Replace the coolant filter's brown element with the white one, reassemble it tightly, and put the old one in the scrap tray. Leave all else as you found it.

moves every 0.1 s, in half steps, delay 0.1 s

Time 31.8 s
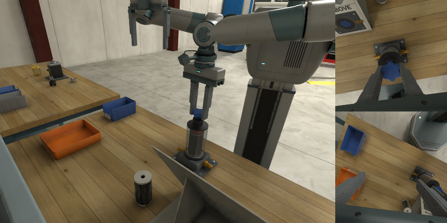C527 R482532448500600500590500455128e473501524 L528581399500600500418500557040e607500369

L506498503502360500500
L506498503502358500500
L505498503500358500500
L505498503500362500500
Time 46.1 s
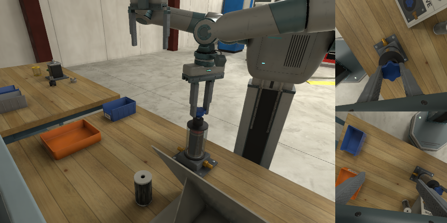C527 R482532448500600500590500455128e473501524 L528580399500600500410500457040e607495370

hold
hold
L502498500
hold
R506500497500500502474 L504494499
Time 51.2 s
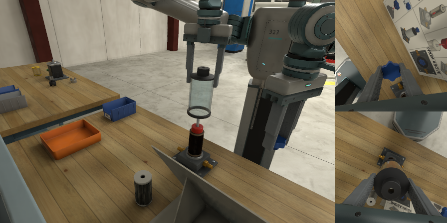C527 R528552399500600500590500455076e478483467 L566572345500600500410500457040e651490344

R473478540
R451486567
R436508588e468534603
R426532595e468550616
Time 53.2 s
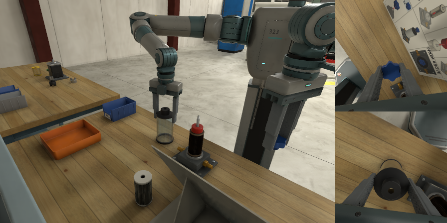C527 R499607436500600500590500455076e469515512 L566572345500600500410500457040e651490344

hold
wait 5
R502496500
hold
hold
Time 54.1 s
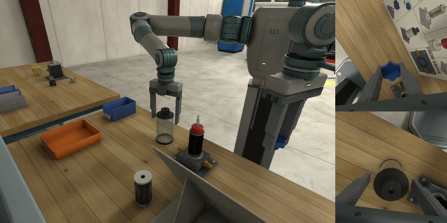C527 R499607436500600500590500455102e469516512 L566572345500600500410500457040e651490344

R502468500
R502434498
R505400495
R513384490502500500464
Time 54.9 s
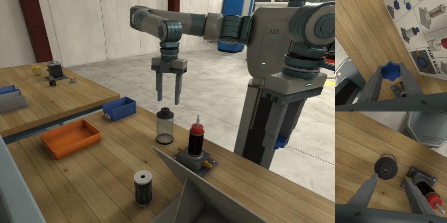C527 R504579429500600500590500455066e469505506 L566572345500600500410500457040e651490344

R574432411e508438372
R579450404e515444363
R585480401e522458358
R583512402e527476359
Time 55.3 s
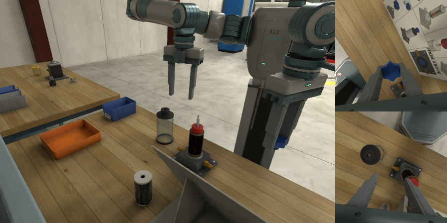C527 R517570413500600501589501455066e471495483 L566571345500600500410500457040e651490344

R573552415
R559582433
R539602460
R522606481
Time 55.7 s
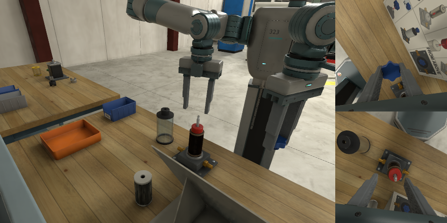C527 R527582400500600501590501455066e475498464 L566572345500600500410500457040e650490344

R509590495e501546476
R504568501
R502538502
hold
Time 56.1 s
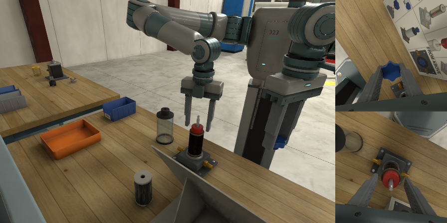C527 R528595399500600501589500455066e475504461 L566572345500600500410500457040e651491344

hold
hold
hold
R502498502498500500460
R502498502498500500460
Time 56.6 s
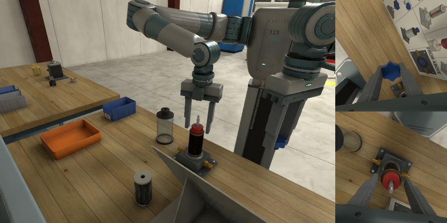C527 R528595399500600500590500455065e475505461 L566572345500600500410500457040e651491344

R502498502500500500460
R502498500500500500490
R502488500500500500490
R502468500500500500490
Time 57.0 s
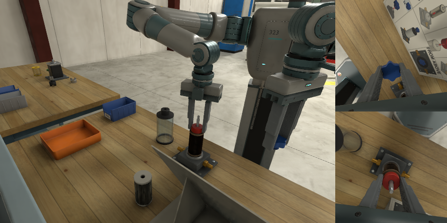C527 R528595399500600500590500455040e475505461 L566572345500600500410500457040e651491344

R502442500
R502420502
R502414502
R504422501e505458505
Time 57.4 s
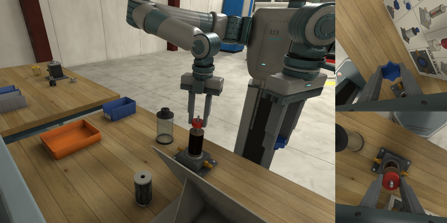C527 R528586399501600500589499455040e475499463 L566572345500600500410500457040e651491344

R504444501
R502468500
hold
hold
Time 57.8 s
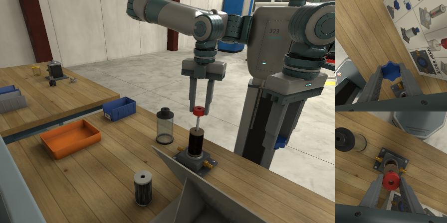C527 R528577399500600500590500455040e475495464 L566572345500600500410500457040e650490344

hold
hold
R474494502
R443496500500504502500
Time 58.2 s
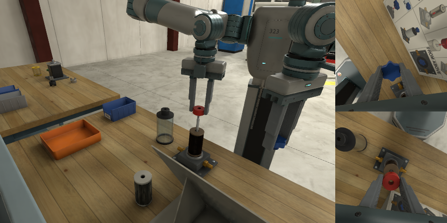C527 R527577399500600500590500456040e475495465 L566572345500600500410500457040e650490344

R405510499500508500500
R385530498500510502500
R376552497500510502500e482538547
R383570498498508502500e487540536
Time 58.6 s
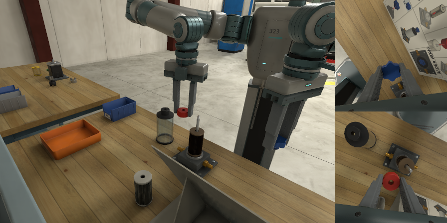C527 R509582399501600501587500451040e472500474 L566572345500600500410500457040e651490344

R395588497498508502500e489546524
R409604499498510502500e491552511
R425616500500510502500e494556499
R439624500498510502500e497558492
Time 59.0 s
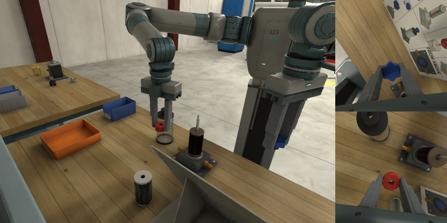C527 R492599398501600501584500446040e470508477 L566571345500600500410500457040e651490344

R458632500498510502500e499560482
R472634502498510502500e502562473
R488620500
R496606503498506500500
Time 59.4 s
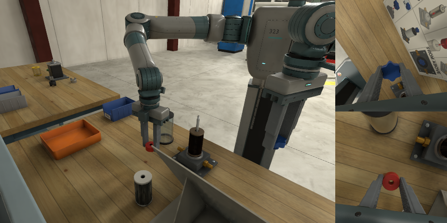C527 R485621398500600501581500442040e470518474 L566572345500600500410500457040e651491344

R502576500
R504554501
R504528499
R504512499500500502526
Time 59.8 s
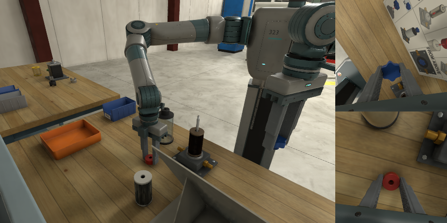C527 R485632398500600500580500441040e471524472 L566572345500600500410500457040e651490344

hold
hold
hold
R502496502
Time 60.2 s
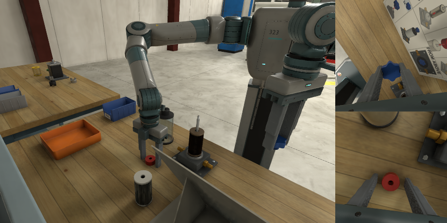C527 R485633398500600500580500441066e471524471 L566572345500600500410500457040e651491344

hold
hold
hold
hold
R504464501
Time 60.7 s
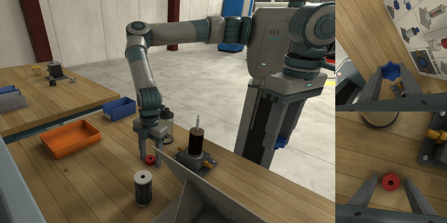C527 R485633398500600500580500441066e471524471 L566572345500600500410500457040e651491344

R506428501500500500512
R516390500e494450517
R527372502e496440517 Le496500501
R543364502e499438510
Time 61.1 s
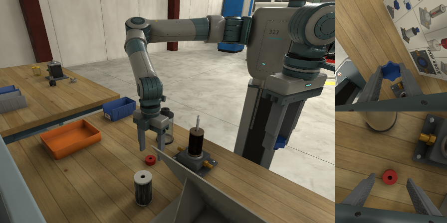C527 R487618398500600500580500441078e470517475 L566571345500600500410500457040e651490344

R555364502e501440508
R565368503e504444499
R571370504e507444493
R581378505e510444484
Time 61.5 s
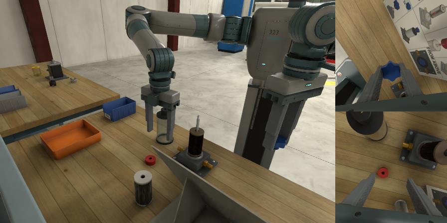C527 R497595398499600499580500441078e470507476 L566571345500600500410500457040e651490344

R592384505e513444476
R604396504e517446463
R611416503e520452453
R609464503e519472445
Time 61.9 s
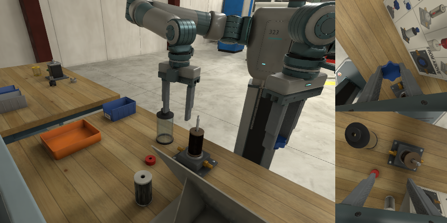C527 R513578399499600499580500441078e473497472 L566572345500600500410500457040e651490344

R597514503e516496441
R573570504e510528444
R547608504e505552453
R525624503e501564464
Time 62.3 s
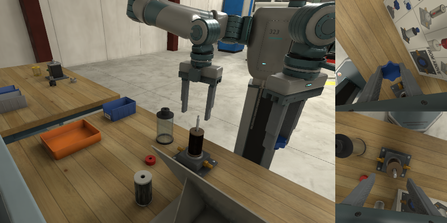C527 R527585399499600500580501440078e475499463 L566572345500600500410500457040e650490344

R512620502e500566472
R506596501e499554480
R505570503
R502540502
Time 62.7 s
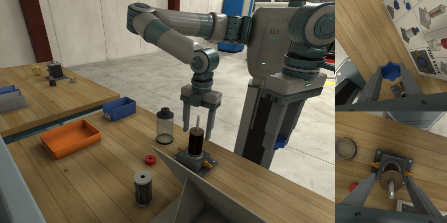C527 R528604399500600501580501441078e475509459 L566571345500600500410500457040e650490344

R502518502
hold
hold
R502498502500500500460
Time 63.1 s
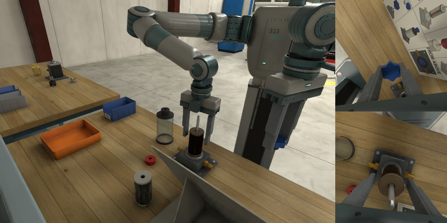C527 R528606399500600500580500441078e475510459 L566572345500600500410500457040e650490344

R502498502500500500460
R502498502500500500460
R502498502500500500490
R504494501500500500490
R504474501500500500490
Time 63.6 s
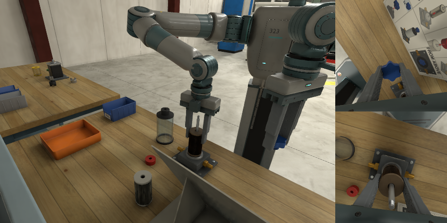C527 R528606399500600500580500441053e475510459 L566572345500600500410500457040e650490344

R502446500
R502416500
R502394502e502444516
R503382504e503436520
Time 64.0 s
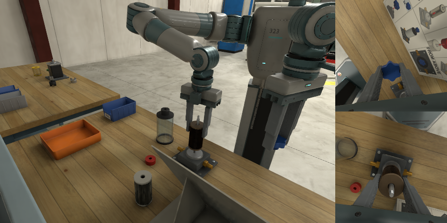C527 R528595399500600500580500441053e474504461 L566572345500600500410500457040e650490344

R503376504e505436520
R502374502e506438517
R502380502e508442513
R502396502e509452509
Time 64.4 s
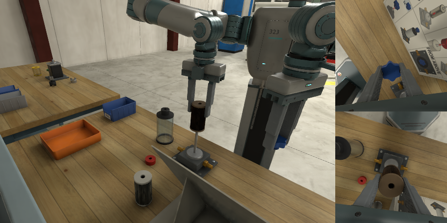C527 R528574399500600500580499441053e475493465 L566571345500600500410500457040e650490344

R502418502e509462505
R504448501
hold
hold
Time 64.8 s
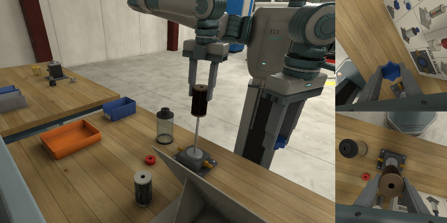C527 R528563399500600500580500441053e476488466 L566572345500600500410500457040e650490344

hold
hold
R477494507500516500500
R448492515500534500500
R413500524500556500500
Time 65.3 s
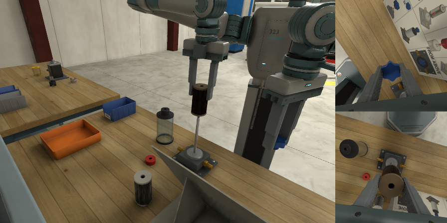C527 R526563400500600500578500437053e475489469 L566572345500600500410500457040e650490344

R391512531498568500500e477524578
R377522533500576502500
R375528534500580502500
R373532534500582502500
